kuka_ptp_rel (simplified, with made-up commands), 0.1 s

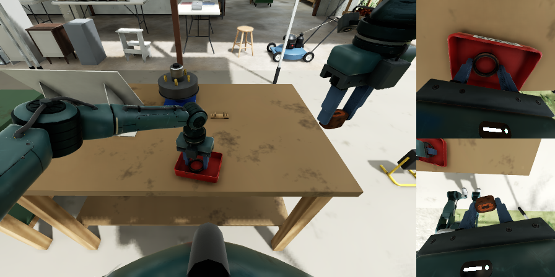R joints 116 56 -92 111 110 -103 42, 394 -241 1127, 0 0 -100, 26 -97 0, 41. L joints 81 11 -106 68 88 -71 43, 519 41 819, 0 0 -100, -26 -97 0, 56. Torso joints 406. Base. Head 0 44. Camera 111 0 1337, 72 0 -70, 0 -100 0

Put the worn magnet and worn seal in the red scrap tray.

R: PTP_REL {A1 -0.03, A2 -0.05, A3 0.00, A4 0.03, A5 -0.01, A6 0.05, A7 0.08}
R: GRIP(29.9)
L: PTP_REL {A1 -0.04, A2 -0.03, A3 -0.01, A4 -0.02, A5 -0.08, A6 0.04, A7 -0.48}
L: GRIP(69.9)
